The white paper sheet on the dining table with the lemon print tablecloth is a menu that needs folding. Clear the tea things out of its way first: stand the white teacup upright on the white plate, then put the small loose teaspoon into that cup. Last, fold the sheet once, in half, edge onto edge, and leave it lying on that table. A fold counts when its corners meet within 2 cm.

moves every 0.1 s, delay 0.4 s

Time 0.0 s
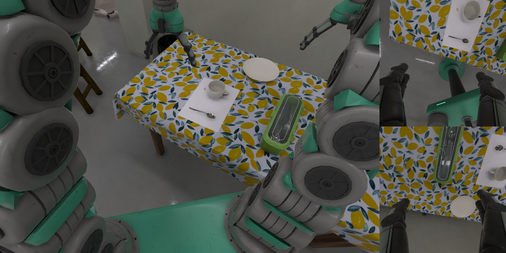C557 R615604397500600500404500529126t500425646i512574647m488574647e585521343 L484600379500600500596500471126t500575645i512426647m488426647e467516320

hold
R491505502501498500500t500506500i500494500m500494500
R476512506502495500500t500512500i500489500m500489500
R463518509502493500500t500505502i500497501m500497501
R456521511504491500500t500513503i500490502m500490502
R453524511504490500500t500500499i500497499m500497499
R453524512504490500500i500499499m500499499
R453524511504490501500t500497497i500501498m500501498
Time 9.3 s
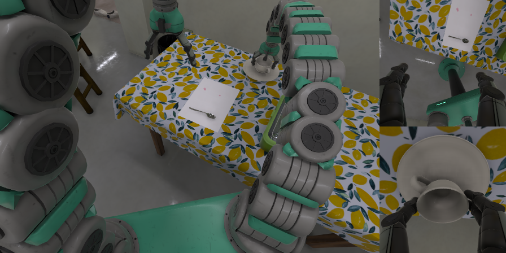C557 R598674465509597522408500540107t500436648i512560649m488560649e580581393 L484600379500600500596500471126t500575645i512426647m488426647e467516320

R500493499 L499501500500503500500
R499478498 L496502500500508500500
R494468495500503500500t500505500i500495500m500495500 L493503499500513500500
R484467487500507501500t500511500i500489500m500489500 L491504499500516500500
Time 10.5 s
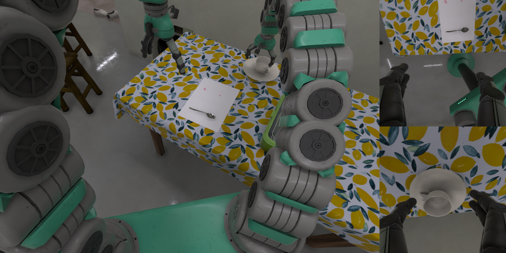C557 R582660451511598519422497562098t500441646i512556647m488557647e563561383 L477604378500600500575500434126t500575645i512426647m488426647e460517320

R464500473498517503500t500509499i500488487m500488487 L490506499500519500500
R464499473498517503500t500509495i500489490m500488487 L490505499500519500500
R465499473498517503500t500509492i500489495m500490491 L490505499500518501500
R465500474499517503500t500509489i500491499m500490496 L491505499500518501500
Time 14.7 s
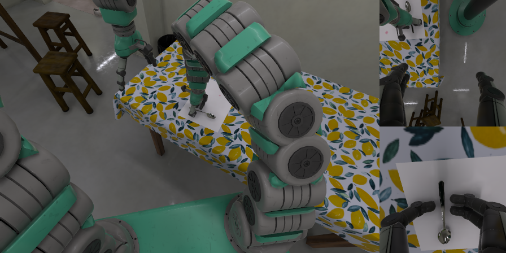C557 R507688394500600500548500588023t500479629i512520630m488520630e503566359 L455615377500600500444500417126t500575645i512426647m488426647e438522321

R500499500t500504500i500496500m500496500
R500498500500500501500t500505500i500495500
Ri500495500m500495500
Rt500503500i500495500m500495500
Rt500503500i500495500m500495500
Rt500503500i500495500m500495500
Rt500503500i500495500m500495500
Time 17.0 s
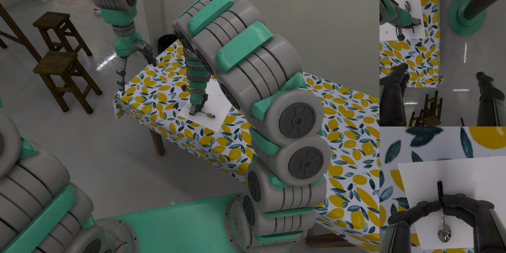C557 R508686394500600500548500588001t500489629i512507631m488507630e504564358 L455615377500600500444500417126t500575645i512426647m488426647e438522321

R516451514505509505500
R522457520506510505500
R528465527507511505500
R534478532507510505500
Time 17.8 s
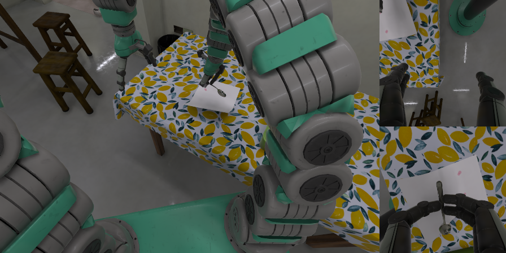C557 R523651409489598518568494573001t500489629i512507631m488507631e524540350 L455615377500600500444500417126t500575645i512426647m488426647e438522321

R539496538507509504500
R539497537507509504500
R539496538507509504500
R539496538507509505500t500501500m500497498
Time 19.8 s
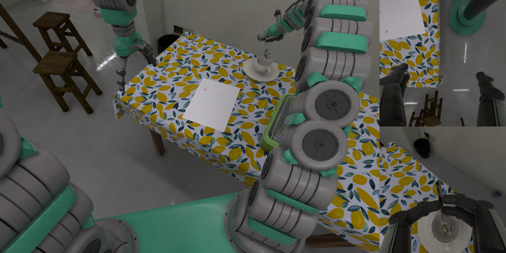C557 R595648479486579560598500522000t500489630i512506630m488506630e588566382 L455615377500600500444500417126t500575645i512426647m488426647e438522321

R502534500
R500531500
R499523500
R500515500
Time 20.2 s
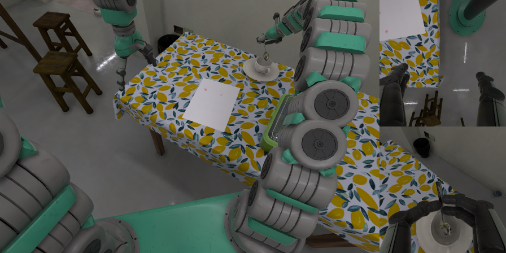C557 R595657479486579560598500522000t500489630i512506630m488506630e589570383 L455615377500600500444500417126t500575645i512426647m488426647e438522321

R501507500
hold
R500501499
hold
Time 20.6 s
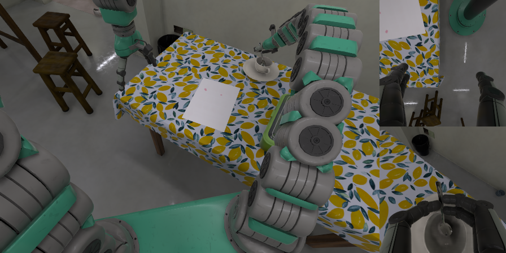C557 R595666479486578561598500522000t500489630i512506630m488506630e590577385 L455615377500600500444500417126t500575645i512426647m488426647e438522321

Rt500503498i500499500m500498499
R500500500t500497504i500505506m500503503
Rt500477516i500526517m500526517
Rt500453518i500549519m500550519
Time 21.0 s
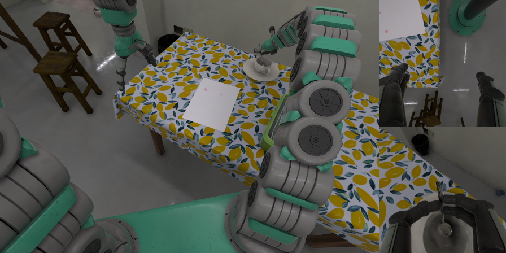C557 R595666479486578561598500522000t500489630i512506630m488506630e590577385 L455615377500600500444500417126t500575645i512426647m488426647e438522321

Rt500447510i500550511m500556512
Rt500459500i500539501m500543500
Rt500478497i500520497
Rt500490498i500514497m500510497
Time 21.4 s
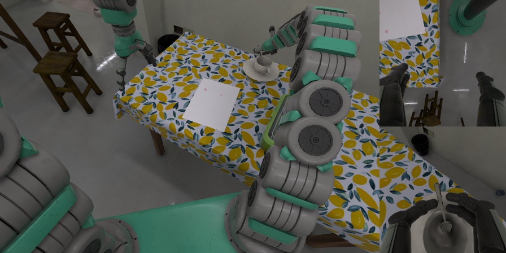C557 R595666479486578561598500522046t500467646i512530647m488530647e590577385 L455615377500600500444500417126t500575645i512426647m488426647e438522321

hold
R500498499t500502499i500501498m500499499 L502501501500501500500t500497500i500503500m500503500
R501486495t500509499i500491499m500492499 L512509506500506500500t500495500i500505500m500505500
R502472490t500511499i500490499m500489499 L524517511500511500500t500495500i500505500m500505500
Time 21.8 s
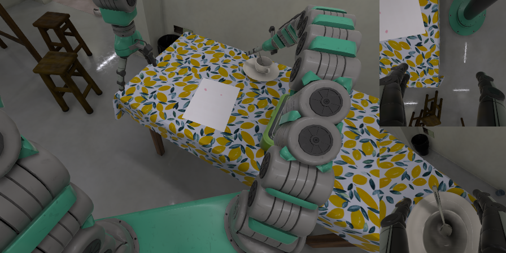C557 R595666479486578561598500522126t500426646i512569648m488572647e590577385 L455615377500600500444500417126t500575645i512426647m488426647e438522321

R501462484498499501500t500511500i500490500m500489500 L534523515500515500500t500498501i500501501m500501501
R498460479496498502500t500509500i500489500m500488500 L539526518500518500500t500495501i500504501m500504501
R490472473492496504500t500507500i500488500m500487500 L540527519501518499500t500500501i500501500m500501500
R480484469488494506500t500505500i500489500m500488500 L540527519501518499500t500497501i500504501m500504501
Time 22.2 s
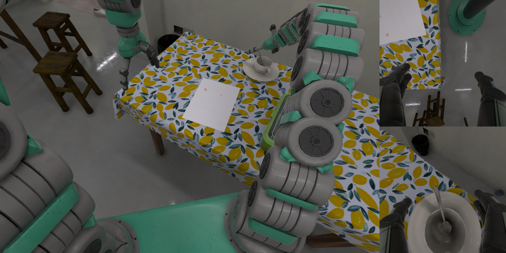C557 R596660476487578561598500522114t500433646i512564647m488565647e589572382 L460619380500600499437500423122t500570646i512431647m488431647e442524325

R477494467486492507500t500506500i500489500m500488500 L540528519501519499500t500497501i500503501m500503501
R476498468486492508500t500507500i500488500m500488500 L540527519502519499500
R475500469485492508500t500508500i500489500m500488500 L540528519501519499500i500502500m500502500
R474501468485491508500t500509500i500488500m500490500 L540527519501519499500t500502499i500497499m500497499
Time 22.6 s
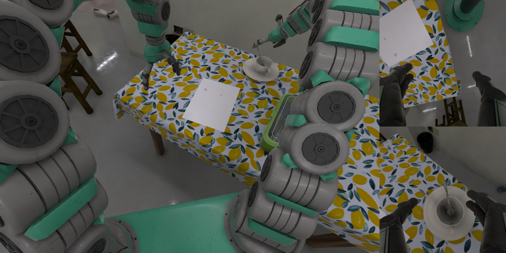C557 R591648465480583551596507526090t500443646i512551647m488550646e589559376 L477631387500600498418499443118t500568647i512433648m488433648e456533336

R474501468485491508500t500509500i500495500m500495500 L540527519501518500500t500504498i500496498m500496498
R475501468485491508500t500509500i500495500m500496500 L541527518501518500500
R475502468485491508500t500509500m500498500 L541528519501519499500
R475502469485492508500t500501500m500498500 L540528519501519499500
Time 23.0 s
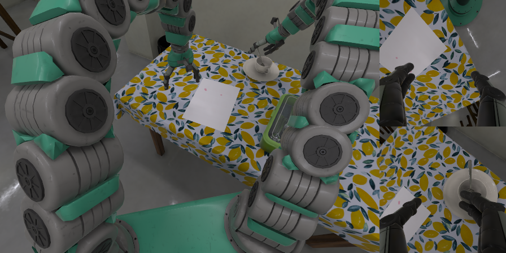C557 R580647450466589531591523534068t500452646i512538647m488537647e588556374 L495643396501600499405500468113t500566647i512436648m488436648e471544346

R476504471485492507500t500504499i500495499m500495499 L539528519502518499500
R479509474485491507500t500504500i500499500m500499500 L538528519502519499500
R484517481485491508500t500504500i500498500m500499500 L533532516501519499500
R489525488485492508500i500502500m500502500 L525536512501518499500
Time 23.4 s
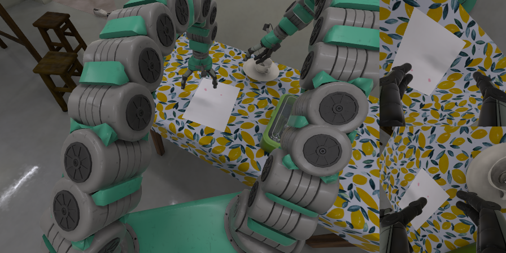C557 R569647435454588507583540538055t500461646i512534647m488533647e587556376 L513655404500600498400500496120t500569646i512432647m488432647e489558353

R494531494487493507500t500501500e515550525 L514539506501516499500
R498532499489494506500t500501500 L505540503501514499500
R500527500 L501531502501509499500
R500520501498499501500 L499522501
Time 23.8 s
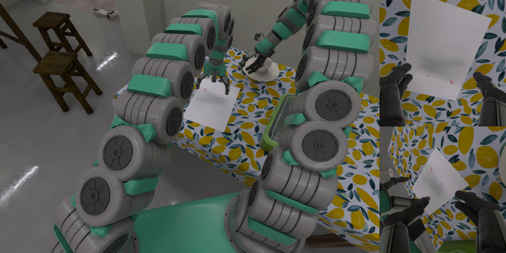C557 R561656426445581480573558536050t500465646i512532647m488532646e589567384 L528672410500600498404501527120t500569646i512432646m488432646e502575359

R500511500 L499513499
hold
R500500500
hold
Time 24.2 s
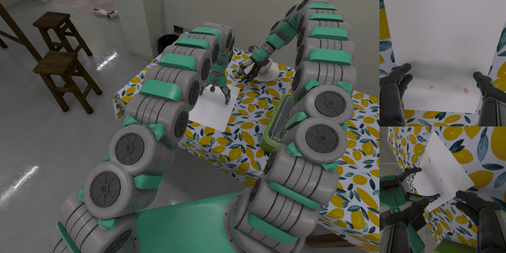C557 R561666425443577471568564535050t500466646i512533647m488533646e593583390 L529683411501600499407501538120t500569646i512432646m488432646e505584361

L500501500500501500500
L499502499500506499500
L498502498500511499500
L498502498500515500500t500499500
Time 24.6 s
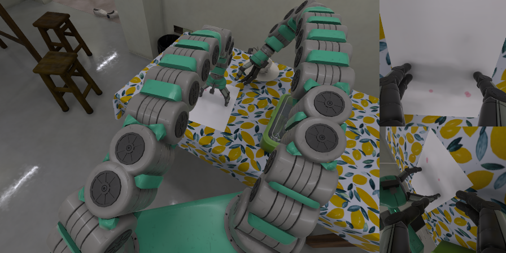C557 R561667426443577471568564535050t500466646i512533647m488533646e593584390 L528684411501600499407501538120t500569645i512432646m488432646e504584361

L498502498500518499500
L497502497499519499500
L497502497499519500500
L497501497499519499500
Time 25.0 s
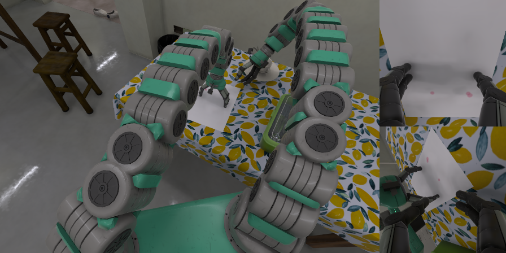C557 R561667426443577471568564535050t500466646i512533647m488533646e593584390 L528684410500600500414500551121t500569645i512432646m488432646e504583361

L497501497499519499500i500501501m500501501
L497501497500519499500t500499501
L498502497500519499500
L498502498499517500500i500501500
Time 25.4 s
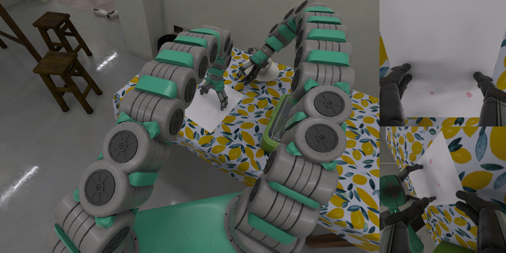C557 R561667426443577471568564535050t500466646i512533647m488533646e593584390 L527684409500600499431501572121t500569645i512431646m488431646e502581361

L499501498499513500500t500496501i500502500m500502500
L500501499t500491501i500508500m500508500
L500501500500503499500t500494501i500501500m500501500
Lt500493502i500503501m500503501
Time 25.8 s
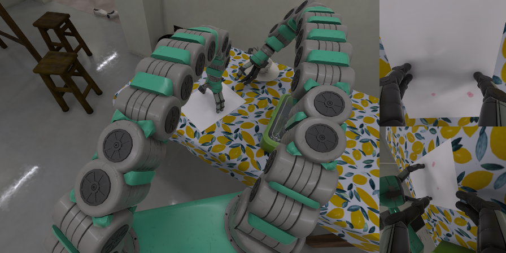C557 R561667426443577471568564535050t500466646i512533647m488533646e593584390 L525684408500600499454501589121t500570645i512432647m488432647e501580361

Lt500493502i500503501m500503501
hold
hold
L501502501t500494501i500503501
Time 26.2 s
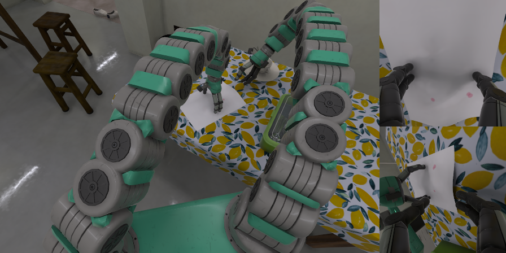C557 R561667426443577471568564535050t500466646i512533647m488533646e593584390 L525684407500600500458501591115t500567646i512435647m488435647e501579360

Lt500494501m500503501
hold
Li500504500
L501501500
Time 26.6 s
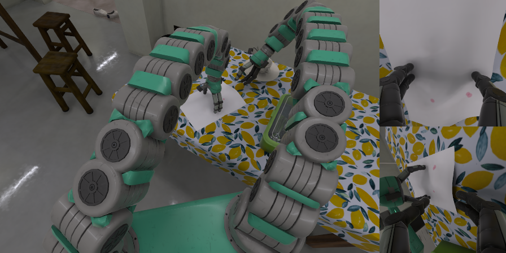C557 R561667426443577471568564535050t500466646i512533647m488533646e593584390 L525684407500600500458501591112t500565646i512436647m488436647e501579360

Lt500494501
Lm500504500
Lt500494501
Li500502501
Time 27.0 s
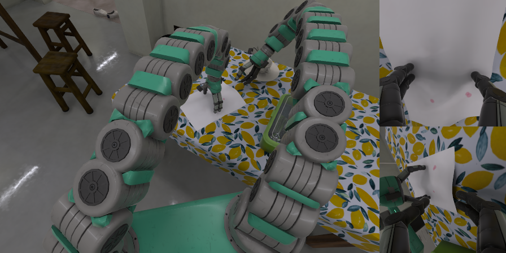C557 R561667426443577471568564535050t500466646i512533647m488533646e593584390 L525684407500600499458501591110t500564646i512439647m488437648e501579360

L501502501i500503500m500503500
Lt500494500m500503500
hold
Lt500493501i500503501m500503501
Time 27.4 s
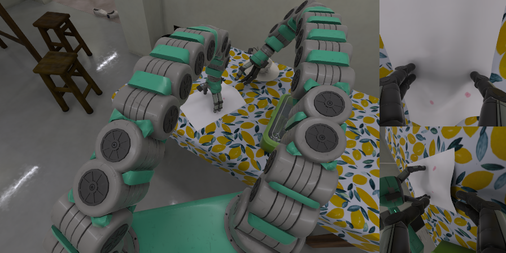C557 R561667426443577471568564535050t500466646i512533647m488533646e593584390 L525684407500600500458501591107t500563646i512439647m488439647e501579360

Li500504501m500504501
hold
Lm500504500
hold
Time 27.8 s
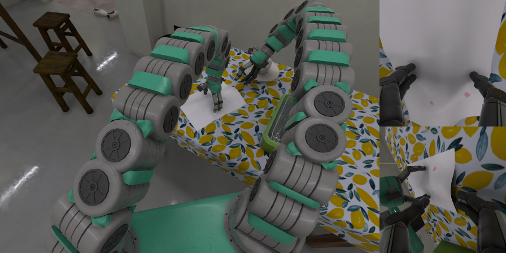C557 R561667426443577471568564535050t500466646i512533647m488533646e593584390 L525684407501600499458501591104t500561646i512440647m488440647e501580361

L501501500
Li500504500
Lt500494500m500502500
Lm500502500
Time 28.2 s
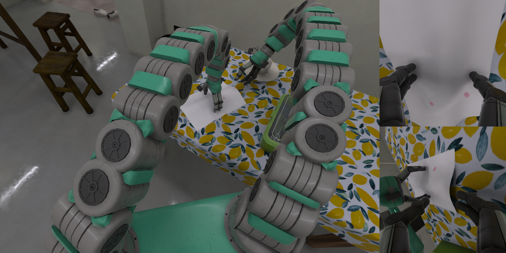C557 R561667426443577471568564535050t500466646i512533647m488533646e593584390 L525684407501600499458501591103t500561646i512441647m488442647e501579361

Lt500493500i500504500m500503500
hold
Lt500496500i500503500m500502500
Li500502500m500501500
Lt500498500i500501500
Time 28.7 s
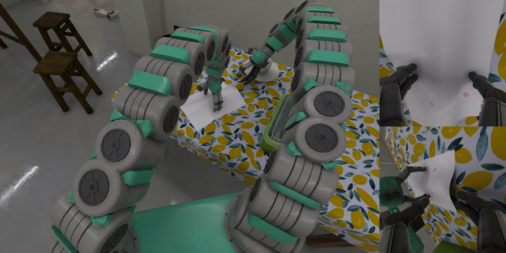C557 R561667426443577471569564535050t500466646i512533647m488533646e593584390 L525684407501600499458501591099t500559646i512443647m488443647e501579360

R498511498500498500500 L500501501
R495526495500494500500
R490530492500494500500
R486525490500495500500
R482515489 Lt500499500
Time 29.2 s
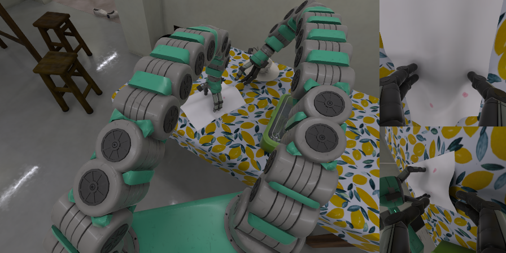C557 R561668425443577471568564536050t500466646i512533646m488533646e593585391 L525684407501600499458501591096t500557645i512444647m488444647e501580361

R480505488500499500500 Lm500501500
R481500487 L499494500500500499500t500501501i500499500m500498500
R483499490 L496484498501499498500t500506501i500494500m500493500
R488500492 L490483495503498494500t500510500i500490500m500489500
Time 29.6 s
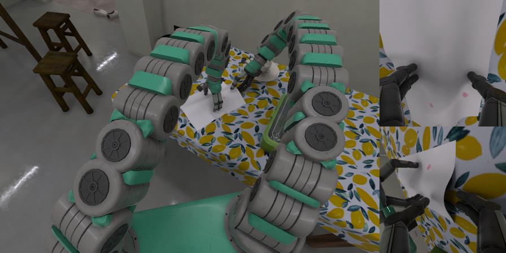C557 R555679421445577466565564540050t500466646i512533646m488533646e588590393 L525684407501600499458501591096t500557645i512444647m488444647e501580361

L482490490505497489500t500510500i500490500m500490500
R499500500 L477494486506496486500
L476497484506496486500
L477496484506496486500
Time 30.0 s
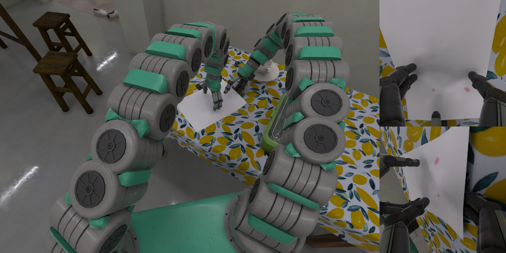C557 R548679416445577466565564540050t500466646i512533646m488533646e582586391 L522679406507600503456501590111t500564646i512436647m488436647e496574359

L476497484506496485500
L476498484506496485500
L477498484507496485500
L477501484506496486500
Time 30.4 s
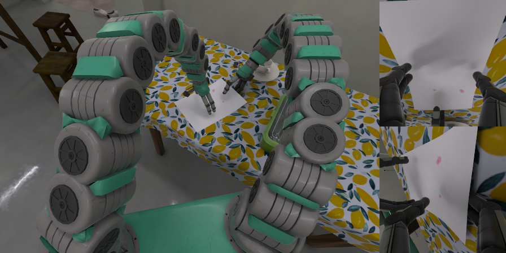C557 R548679416445576466565564540050t500466646i512533646m488533646e582586391 L514677400526596512451502587120t500569646i512432647m488432647e473565353

L478503485506496486500
L482508488506496486500
L486515490506497487500
L489516494505498490500
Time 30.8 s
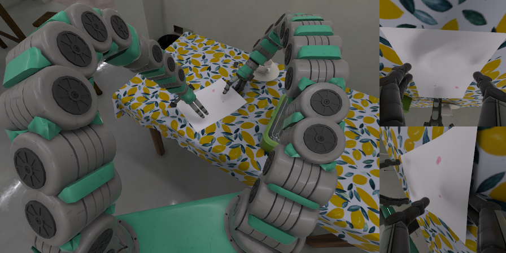C557 R548679416445577466565564540050t500466646i512533646m488533646e582586391 L503677392547585526446504584120t500569646i512432647m488432647e445567348

L494514497502499494500
L497509499501499497500
L499504500
hold
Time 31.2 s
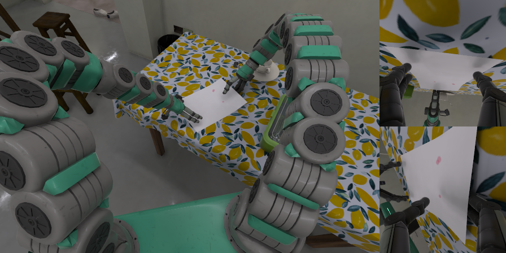C557 R548679416445577466565564540050t500466646i512533646m488533646e582585391 L498681389558574534443507582120t500569646i512432647m488432647e421584342

hold
L500502499
R499499502t500504500i500496500m500497500 Lt500501499
R496498507500499500500t500510500i500491500m500491500
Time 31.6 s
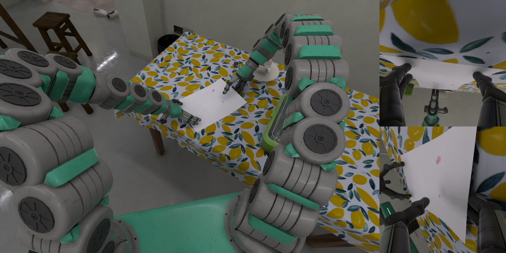C557 R547679416445577466565564540050t500466646i512533646m488533646e582585391 L497683389560571536443506582120t500568646i512432647m488432647e417588341

R495497510t500512500i500488500m500489500
R497495507t500513500i500488500m500489500
R499493503t500511500i500488500m500489500 Lt500501500
R501492502t500506500i500495500m500496500
R501492501t500504500i500495500m500496500
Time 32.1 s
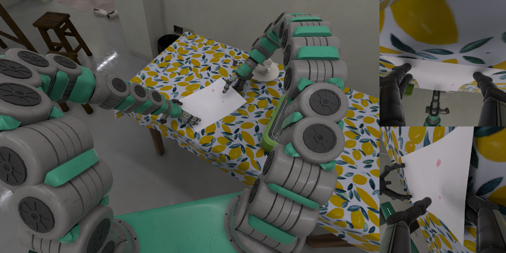C557 R546678419446577466565564541035t500474646i512526647m488526646e581587392 L497684389560571536443506582120t500569645i512432647m488432647e417588341

R501492501t500502499i500499500m500499500
R501493501t500503499i500498499m500498500
R501497501t500501500i500499500m500498500
Rt500502500i500498500m500499500
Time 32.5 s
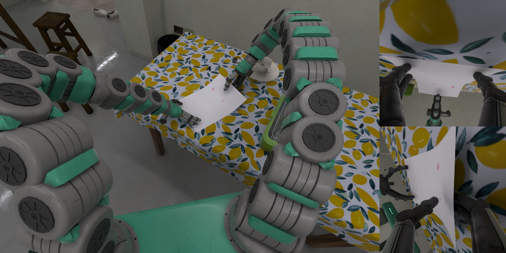C557 R546674420446577466565564541015t500484646i512516647m488517646e581585392 L497683389560571536443506582120t500569645i512432647m488432647e417588341

Rt500499500i500500501
Rt500504500i500495500m500496500 Lt500501501
Rt500504500i500495500
Rt500504500i500494499m500496500
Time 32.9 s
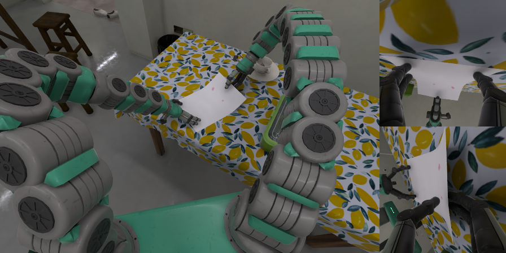C557 R547673420446577466565564541012t500486645i512514646m488516646e581584392 L497683389560571536443506582120t500569645i512432647m488432647e417588341

Rt500504500i500495500m500496500
Rt500504500i500495500m500496500 Lt500501499
Rt500504500i500495500m500496500
Rt500504500i500495500m500495500
